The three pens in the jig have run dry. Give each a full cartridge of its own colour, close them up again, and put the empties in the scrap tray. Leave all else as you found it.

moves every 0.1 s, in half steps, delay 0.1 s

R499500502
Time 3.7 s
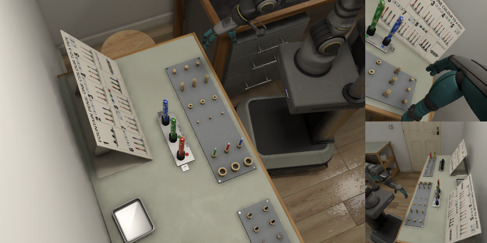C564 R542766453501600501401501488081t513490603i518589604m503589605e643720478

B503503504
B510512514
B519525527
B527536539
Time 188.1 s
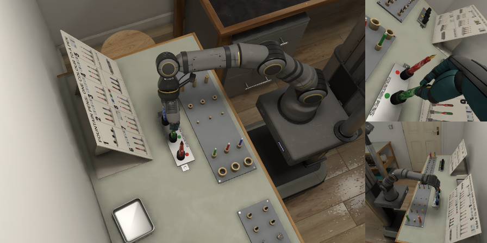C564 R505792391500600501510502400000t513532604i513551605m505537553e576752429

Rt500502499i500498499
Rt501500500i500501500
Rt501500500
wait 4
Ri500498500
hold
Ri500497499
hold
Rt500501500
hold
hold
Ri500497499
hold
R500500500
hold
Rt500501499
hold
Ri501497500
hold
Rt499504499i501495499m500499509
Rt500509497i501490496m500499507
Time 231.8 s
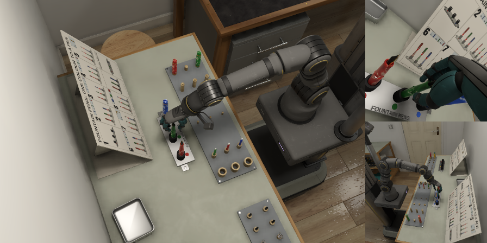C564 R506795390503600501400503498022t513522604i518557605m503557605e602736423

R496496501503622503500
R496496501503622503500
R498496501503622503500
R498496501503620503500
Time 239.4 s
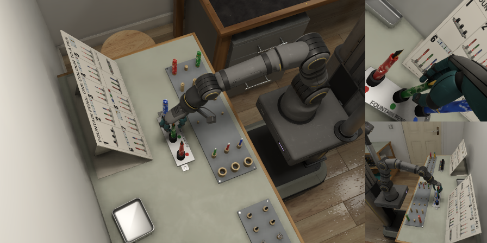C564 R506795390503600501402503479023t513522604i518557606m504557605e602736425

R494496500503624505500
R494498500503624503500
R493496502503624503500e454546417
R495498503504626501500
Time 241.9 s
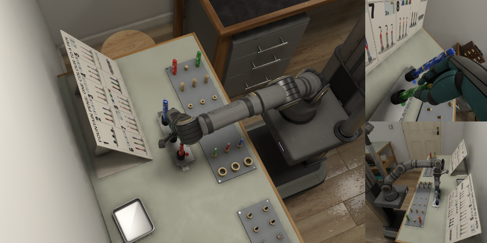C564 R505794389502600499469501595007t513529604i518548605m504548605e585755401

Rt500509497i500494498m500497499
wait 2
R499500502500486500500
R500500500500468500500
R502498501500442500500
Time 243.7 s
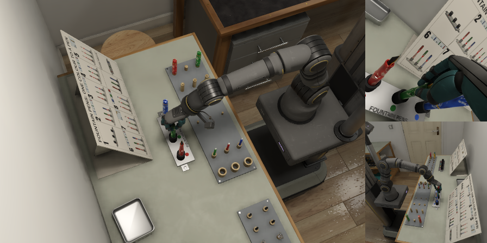C564 R505795390501600502402502479004t513531604i518547605m503548605e603736424

R496500505498400499500
R496500505496398499500
R497500503496398499500
R496498505496398499500
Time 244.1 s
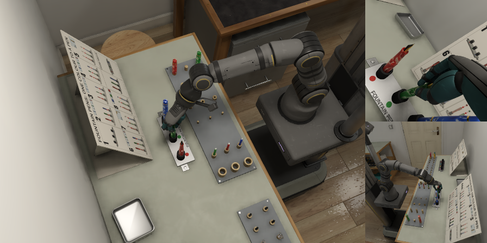C564 R505795390500600503426502432004t513531604i518547605m503549605e598737427

R494498505496398499500
R495498503498398499500
R497500503498402499500
R497500503498414499500
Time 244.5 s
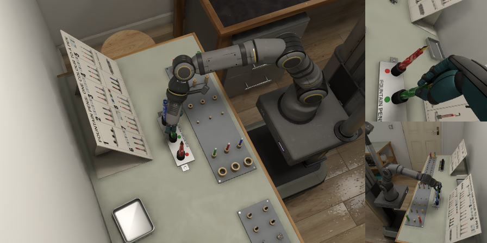C564 R505794390499600502473502404004t514531604i518547605m503548604e586743430

R497500503498432499500
R497498503499456498500
R498494501
Rt498511496i499491497
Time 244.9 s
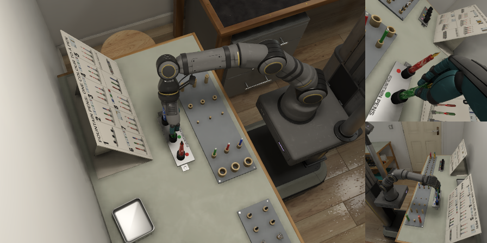C564 R505794391498600501513501401004t514531604i518547605m503548604e575752430

hold
hold
hold
hold
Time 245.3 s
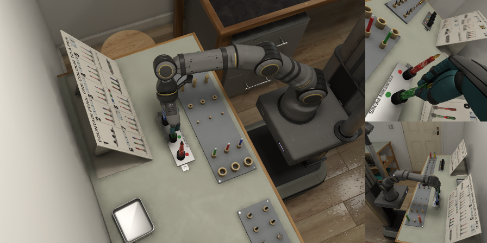C564 R505794391499600501517501402004t513531604i517547606m503548605e574754429

Rt499505498i500495498m500498499
R498498501t501500500i501500500m500499500
R497500503t500499500i500501500m500501500
R499502504500504500500t500499500i499502500m500502500
R499502502500518500500t499498500i499502500m500503500
R500502500500540500500t499497500i499502500m500503500
R500500500500570500500t499494500i500508499m500506500
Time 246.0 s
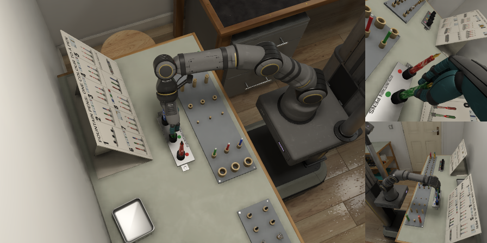C564 R505794391499600501515501401009t514529604i517550606m503550605e574753430

R500500500500594500500i500508499
R502498501500612500500i501505499m500504500
R502498501500618500500t500498500i500501500
R502498501499622502500
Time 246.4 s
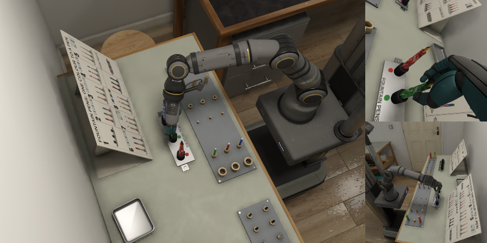C564 R505795390500600502472502404021t513523604i517558605m503555605e585743430

R502500501499622502500
R500500500499622502500i500499500
R499498498499622502500
R497496497501622502500
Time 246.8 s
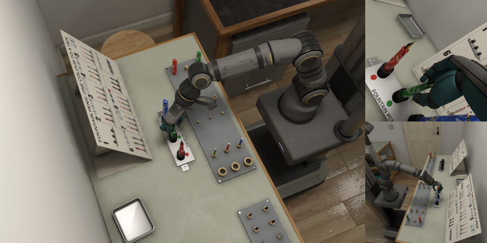C564 R506795391502600502418503442022t513522604i517557605m503556605e599737427

R497496497501622504500
R494496498503622505500
R494496500503622505500
R494496500503624503500
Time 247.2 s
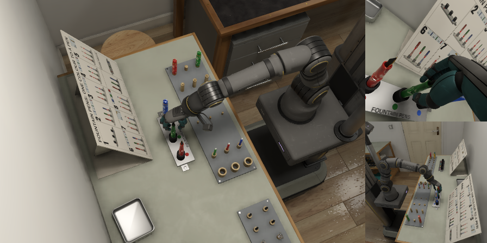C564 R506795390503600500400503504021t513522604i517557605m503556605e603736421

R496496501503624503500
R498496501504624501500
R500498500504622501500
R500498500504606499500
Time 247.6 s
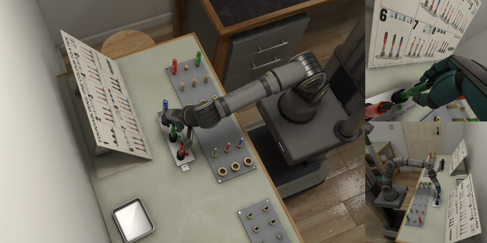C564 R505795390502600499424502565021t513522604i517557605m503556605e596742411

R501500498504584499500
R501502498502552499500
hold
R501500502500512500500
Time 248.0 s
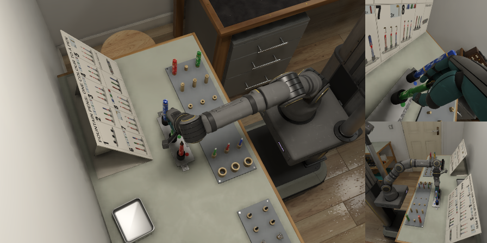C564 R505794389501600500465501594021t513522604i517557605m503556605e586753402

R499500502500504500500
hold
hold
Rt500502500i500498500m500498500
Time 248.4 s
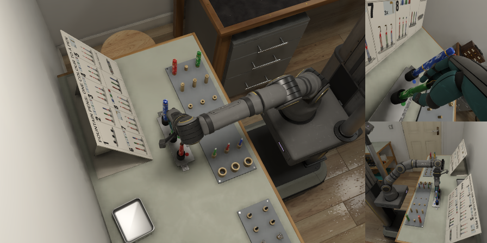C564 R505795389501600500470501595021t513522604i517557605m503556605e585754401

Rt500504500i500496500m500496500
Rt500504500
Rt500504500i500496500m500496500
Rt500504500i500496500m500496500
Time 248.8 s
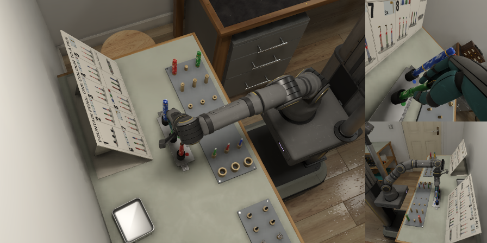C564 R505795389501600500469501595014t513526604i517553605m503553605e585754401

Rt500504500i500496500m500496500
Rt500504500i500496500m500496500
Rt500499500i501500500m500496500
Ri500501500m500496500
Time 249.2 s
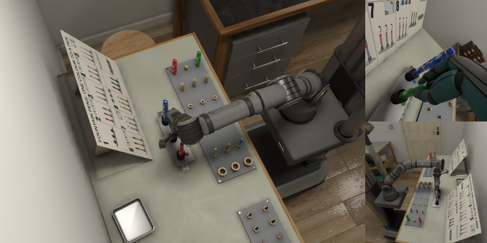C564 R505795389501600500469501595008t513529605i518550606m503548605e585754401

Rm500495500
Rt500504499i500497499m501500499
Rt500509498i500494499m501499499
Rt500507498i500495499
Rt500507498m500498499
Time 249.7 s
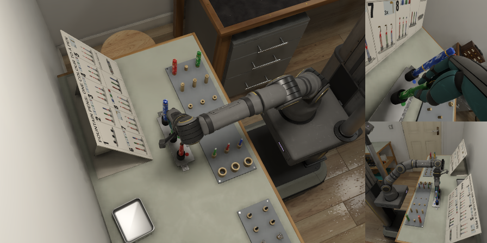C564 R505795389501600500469501595006t513529604i518549605m504546605e585754401

Rt500508498i499494498m500497499
R499498502500498500500m500497498
R499498502500484500500
R499498502500468500500
R500498500500442500500t501509497m500498499
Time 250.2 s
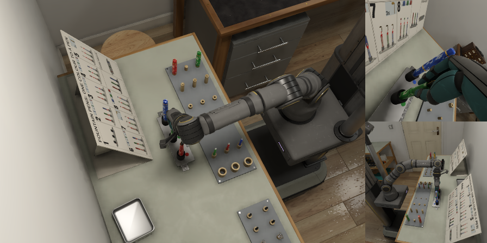C564 R505795389501600500466501594005t513529604i517549605m503546605e585754401

R502498501500422500500
R502498501500408500500
R502498501500402500500
R501498502500402500500
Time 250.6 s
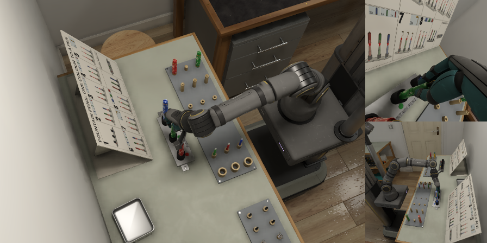C564 R505795389502600500431501573005t513530604i517549605m503546605e593745407

R501498502498400499500t500510497i500492497m500497499
R502498501498400499500t500512496
R500498500498400501500i500491497
R500500500499400502500t501513496i499490497m501496499
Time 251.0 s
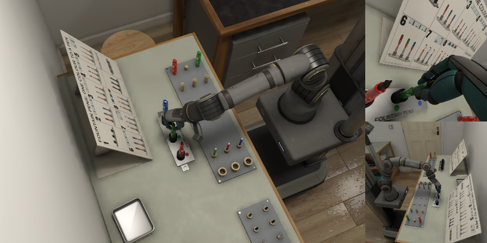C564 R505795390502600501404502527004t513530604i518549605m503546605e601738417

R500500500499400502500i499490496
R500500500499400502500t501510497i499491497
R500500500500400500500t501511496i499490496
R500500500498400499500t501512495
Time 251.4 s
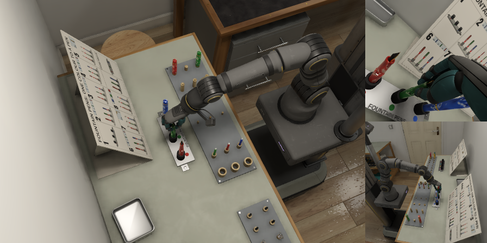C564 R505795390501600502404501473004t514531604i519549606m503546605e603736424

R501502498498400499500m500495497
R501502498498398499500t500512496
R500502500498398499500
R498502499498398499500
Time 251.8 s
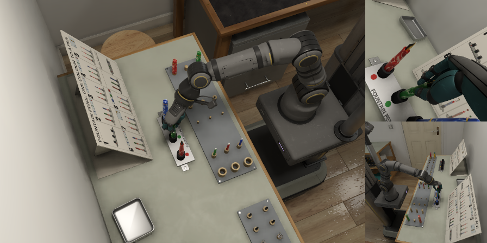C564 R505795390500600502431502427003t514531604i519548605m503546605e597737428

R498502499496398499500
R498502499498398499500
R500502500498400499500
R500500500499414498500
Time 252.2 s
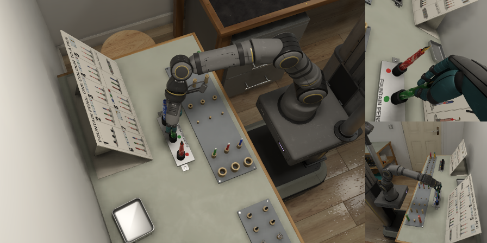C564 R505795390499600501479501402003t513530605i519547605m503545605e586743430

R501500502499432498500t501514495i499493497m501497499
R502498501501456498500
R500494500
hold
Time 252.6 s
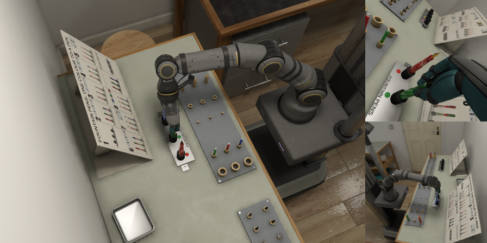C564 R505794390499600501514501401004t514530604i519547605m503546605e575752430

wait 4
R500498500
hold
hold
hold
Rt500508497i499495498m500498499
Rt500501500i500499500m500499500
R501498502t500499500i500501500m500501500
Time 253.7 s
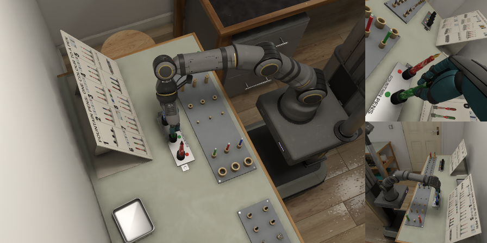C564 R504794390499600501517501401005t514529605i519548605m503546605e573754429

Rt500499500i500501500m500502500
Rt500498500i500502500m500503500
Rt500498500i500502500m500503500
Rt500493500i500507500m500510500
R500500500t499495500m500508500
Ri499504500
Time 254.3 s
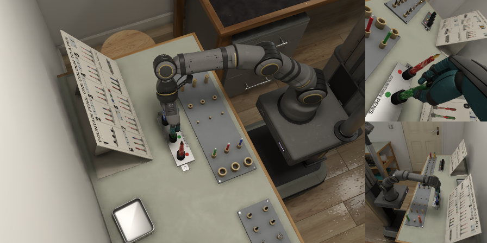C564 R505794390499600501517501401013t514526605i519552605m503551605e574754430

Ri499502500
hold
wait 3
R500500500500506500500
R500500500500524500500
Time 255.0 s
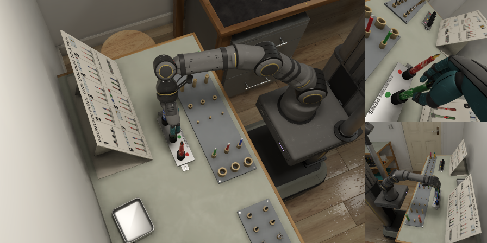C564 R505794390499600501517501401022t513522605i518557605m503557606e574754430

R500500500500548500500
R500500500500578500500
R500500500500600500500
R500500500500614500500
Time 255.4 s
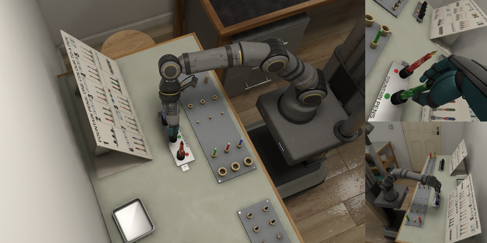C564 R505794390500600501496501400022t513522605i518557605m503557606e579748430

R500500500499620502500
R500498500499622502500
R500498500499622502500
R500496500499622502500
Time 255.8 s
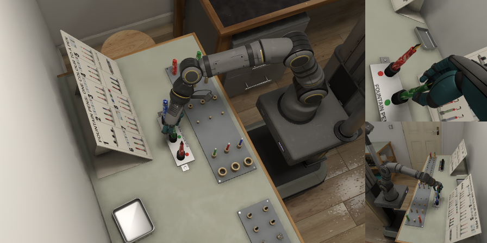C564 R505795390501600502438502422022t513522605i518557605m503557606e594739428

R499496498499622502500
R497496497501622502500
R497496497501622504500
R496496499503622505500
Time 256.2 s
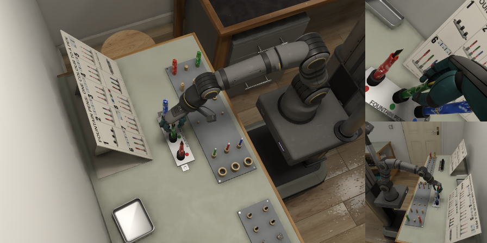C564 R506795390503600501403503476022t513522605i518557605m503557606e602736424

R496496501503624503500
R496496501503624503500
R496496501504624501500
R498496501504624501500
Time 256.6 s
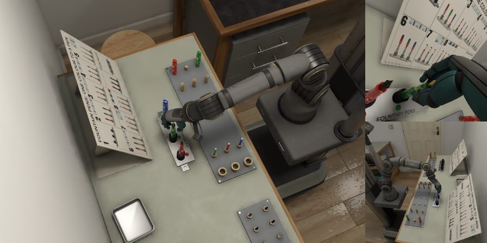C564 R505795389503600499409503541022t513522605i518557605m503557606e600739416

R498498499504618501500
R500500500504600501500
R501502498504574499500
R502502501502544499500
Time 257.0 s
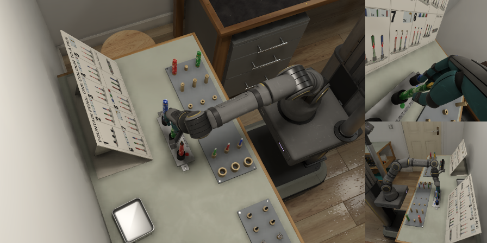C564 R505794389501600499451502587022t513522605i518557605m503557606e590749404

hold
hold
hold
hold
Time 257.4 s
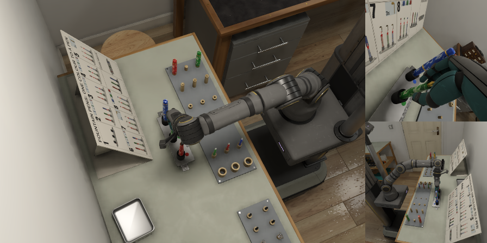C564 R505795389501600499469501595022t513522605i518557605m503557606e585754401

Rt499503500i500498500m500498500
Rt499506500i500495500m500494500
Ri500495500
Rt500506500i500495500m500494500
Rt500505500i500495500m500494500
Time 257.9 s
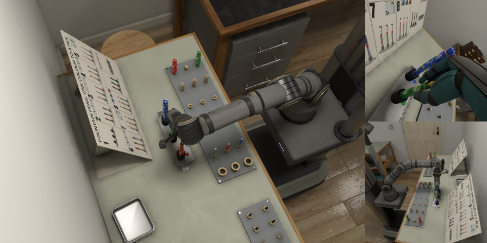C564 R505795389501600500469501595013t512527605i518553605m503552606e585754401

Rt500505500i500494500m500494500
Rt500501500i500499500m500494500
Rt501506498i500496499m500498499
Rt501511496i499493497m500498498
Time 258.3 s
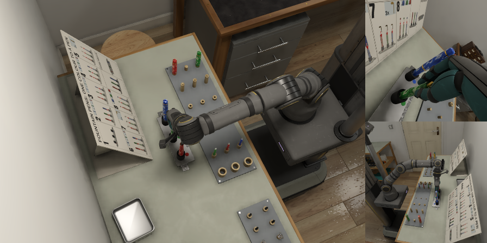C564 R505794389501600500469501595007t512529605i518550606m503547607e585754401

Rt501512495i499492497m500498497
Rt501510496i499493497
Rm501496498
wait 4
R498496501
Rt501511497
hold
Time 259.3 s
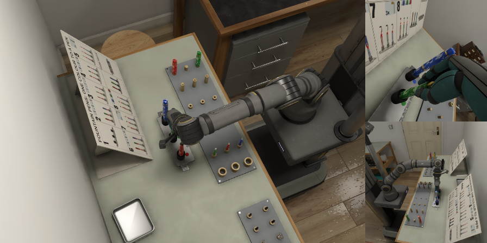C564 R505795389502600500469501595005t512531604i518549605m504548605e585754401

Rm500496498
Rt501512496i500492497
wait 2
R499496502500486500500m500495498
R502496501500468500500t502513496
R502496501500442500500t502514495
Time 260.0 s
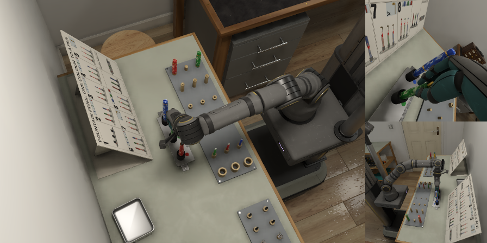C564 R505794389502600500466501594004t512531605i519548605m503548605e585754401

R501498502500422500500
R499498502500410500500
R499498502500402500500
R499496502499400502500
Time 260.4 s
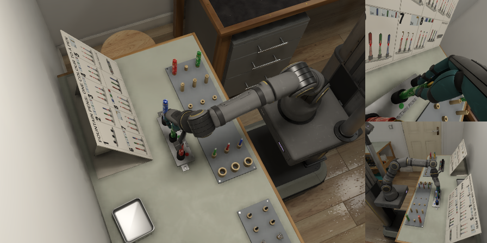C564 R505794389502600500432501573004t513531605i519548605m503547605e593745407

R501496504498400501500
R501496504498400501500
R499496504500400500500
R499498504500400500500
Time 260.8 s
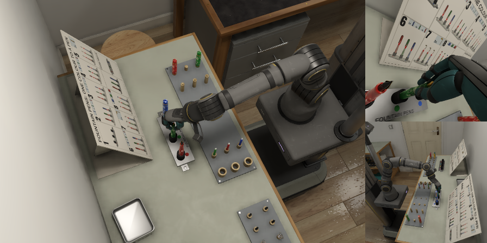C564 R505794390502600501404501527003t513531605i519548605m503547605e601738417

R499498504500400500500
R499498504498400501500
R497496503498400501500
R498498501498400501500
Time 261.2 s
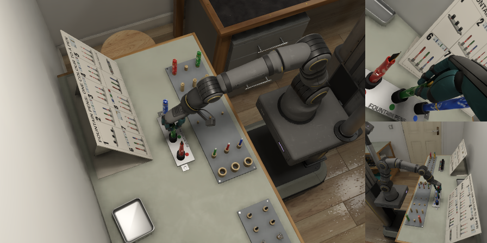C564 R506794390501600502404502473003t514532604i519548605m503547605e603736424

R496498501498400501500
R498498501498398501500
R498498501496398499500t499513495i498492497
R498498501496398499500
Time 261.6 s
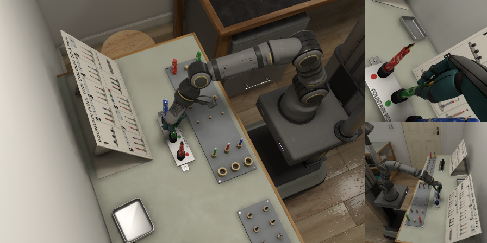C564 R505794390500600503431502427003t514532604i519548605m503547605e597737428

R496498501496398499500
R498498501496398499500
R498498501498402499500
R497498503498414499500
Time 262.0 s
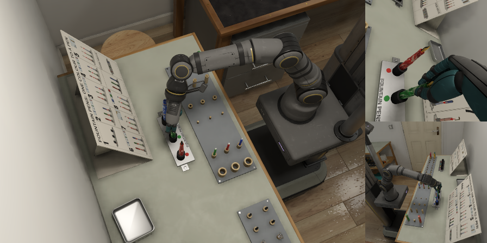C564 R505794391499600502479501402004t514531605i517549605m503547605e586743430

R498498501499432498500
R498496501499456498500t498513495
R498494501
hold
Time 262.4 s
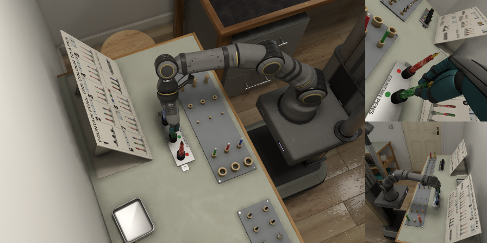C564 R504794391499600501515501401004t514531605i517549605m503546605e575753430

hold
hold
hold
Rt497513495i500491497
hold
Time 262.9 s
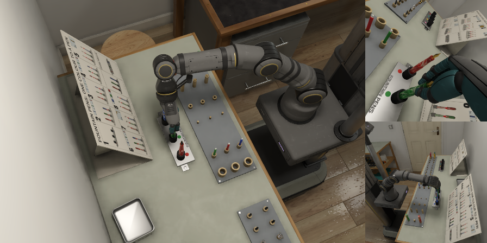C564 R504794391499600501517501401004t514531605i517549605m503546605e573754430

hold
Rt499507498i499496499m500498499
R498498499t501500500i499500500m500499500
R501500498t501499500i499501500m500501500
R501502498500502500500t500499500i500502500m500502500
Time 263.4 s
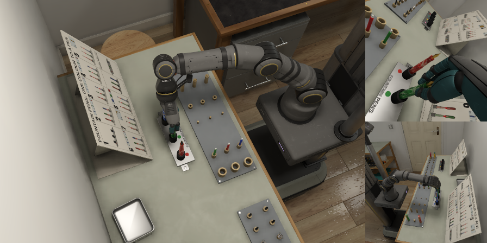C564 R504794391499600501517501401005t513531605i518550606m503547606e573754430

R501502498500518500500t500498500i500502500m500503500
R500500500500538500500t500498500i500503500m500503500
R500500500500570500500t499492500i500507500m500508500
R502498501500594500500t499492499i500504500
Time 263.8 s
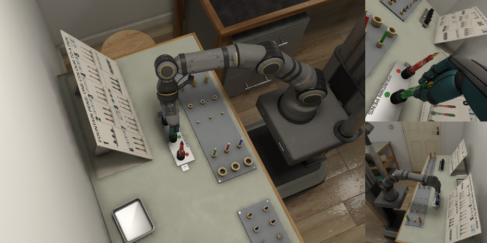C564 R504794390499600501510501400011t514528605i518552606m503550606e576752430

R502498501500612500500t499495500
R502498501500618500500t500499500m501502500
R502498501499622502500
R500498500499622502500
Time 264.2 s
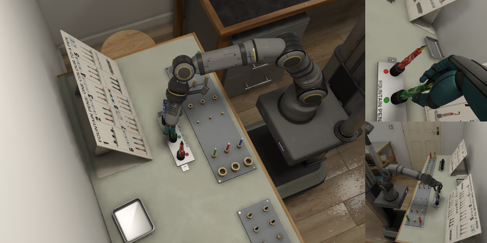C564 R505794390500600502456502410023t513521605i518557606m503557606e589741429

R498498499499622502500
R499498498499622502500
R497496497499622502500
R497496497501622504500
